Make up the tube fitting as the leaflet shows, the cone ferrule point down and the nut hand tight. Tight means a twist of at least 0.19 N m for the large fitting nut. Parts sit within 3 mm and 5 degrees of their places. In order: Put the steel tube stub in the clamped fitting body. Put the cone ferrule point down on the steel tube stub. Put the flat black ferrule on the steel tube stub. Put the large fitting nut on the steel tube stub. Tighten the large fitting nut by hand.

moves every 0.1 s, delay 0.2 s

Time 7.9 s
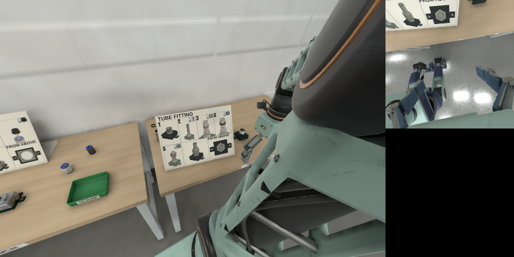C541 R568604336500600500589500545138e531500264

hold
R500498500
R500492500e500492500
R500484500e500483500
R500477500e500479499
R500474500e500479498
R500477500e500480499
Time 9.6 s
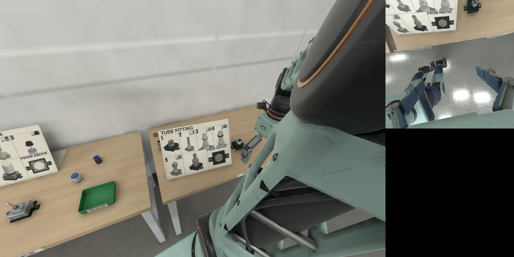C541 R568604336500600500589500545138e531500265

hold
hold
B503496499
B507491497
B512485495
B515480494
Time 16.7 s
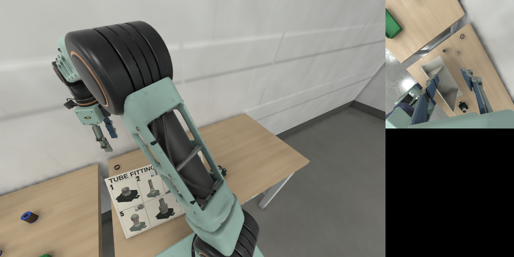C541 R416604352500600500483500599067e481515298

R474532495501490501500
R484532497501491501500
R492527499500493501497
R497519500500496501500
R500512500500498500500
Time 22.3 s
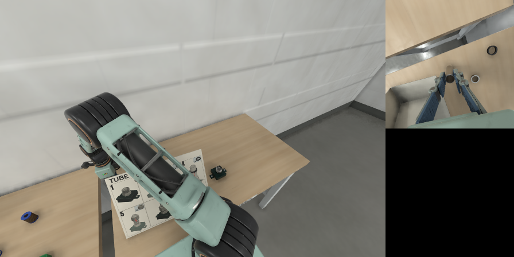C541 R405673346500600500464500593024e457543309

R505465505
R508459509500501500500
R515461512
R522467515499501499500
R529476519
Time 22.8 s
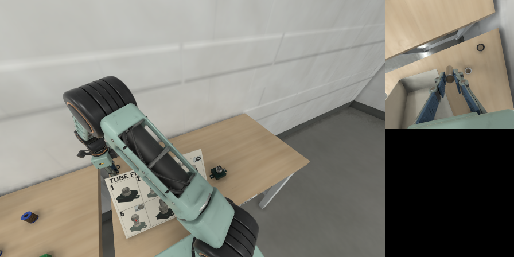C541 R409655350499600501465499594024e466531308

R534483521500501500500e520485502
R538490522500501500500
R539495524500501499500
R539498526500501499500
R538499525500501500500
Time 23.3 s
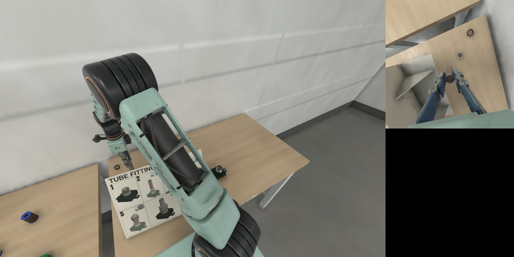C541 R426646360499600500466500594024e475524309

R539498525500501500500
R539499525500501499500
R538500524500501499500
R537501522
R538500521500501500500
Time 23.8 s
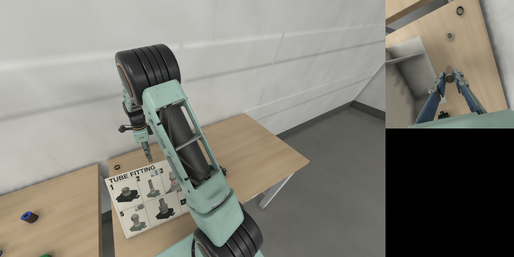C541 R450646375500600500468500595024e487522317

R540500520500502500500
R541500519e514499507
R542499519501501499500
R541499519501501499500
R543499519
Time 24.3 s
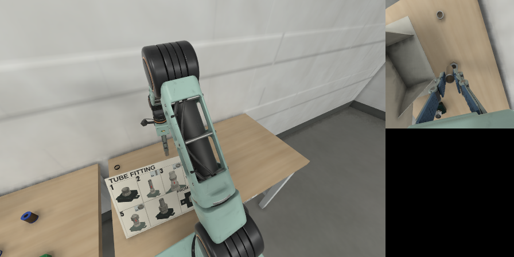C541 R472646386500600500470500596024e496522322

R542500518500501500500
R542500517
R542500515500501500500
R544501515
R543501515500501500500
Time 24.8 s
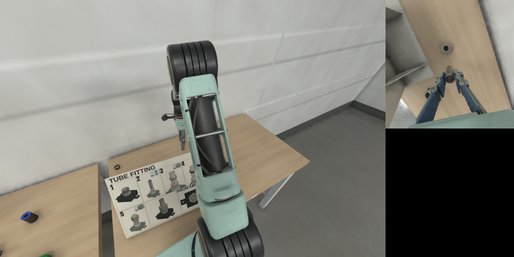C541 R495646396500600500472500596024e507523327

R543499515
R544499510500501499500
R544499504501502499500
R543499494
R542499484500501500500e516492492
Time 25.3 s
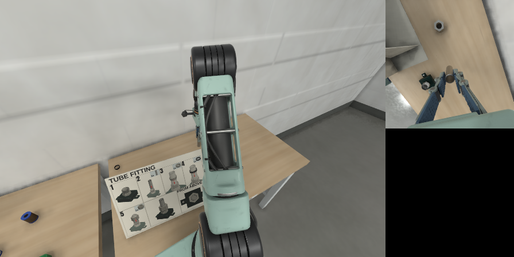C541 R517646402500600500474500596024e515524331

R536499475e512489487
R528499468499501500500
R524498463
R521500461500501499500
R518504460
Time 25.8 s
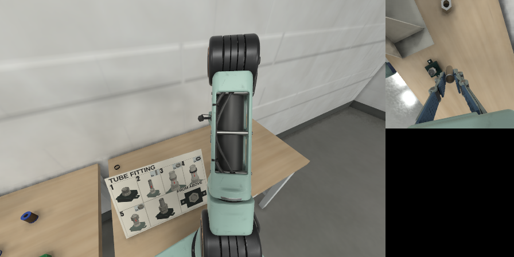C541 R538645388500600500476500597024e525517323

R515509462499501500500
R510515472
R504520483499501500500
R500518492
R499512497
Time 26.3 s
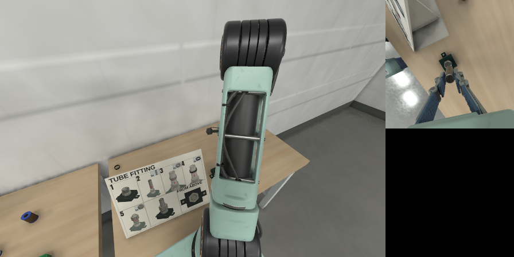C541 R545652371500600500477500597024e529514317

hold
R500501500
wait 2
R500500500
R500502501
R500505501501500500500
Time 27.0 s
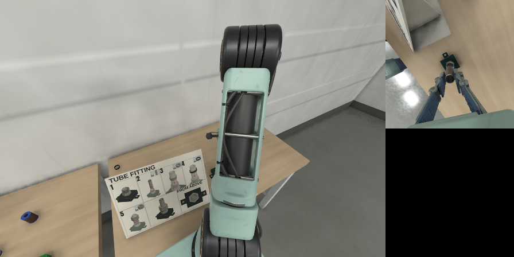C541 R545655370500600500478500597024e529515319

R499507501
R499507500501500501500
R500507500
R500505499
R500503500
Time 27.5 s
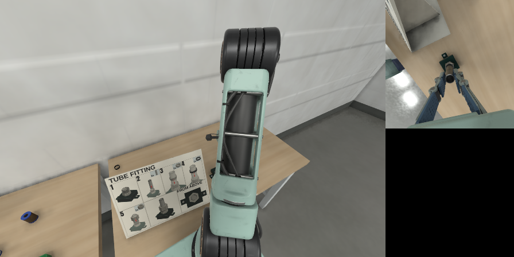C541 R545658370500600501478499597024e530517321

hold
hold
hold
R500500499
R500502499
R500503500
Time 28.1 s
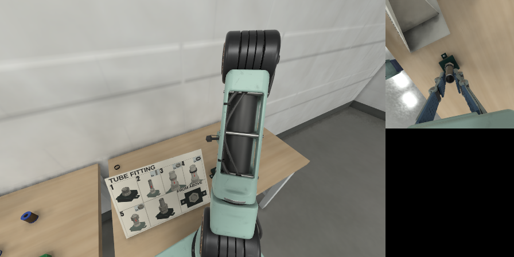C541 R545660370499600501478499597024e531517322

R500503501
R500503501
R500503500
R500503500
R500503500
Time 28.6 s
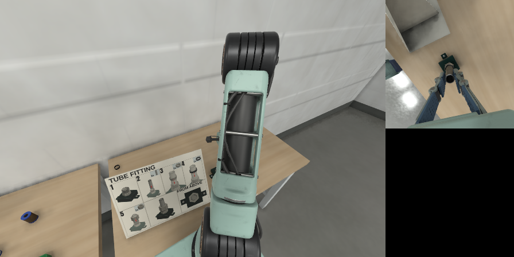C541 R545662370499600501478499597024e531518323

R500503500
R500503500501500500500
R500503500
R500502500
R500502500
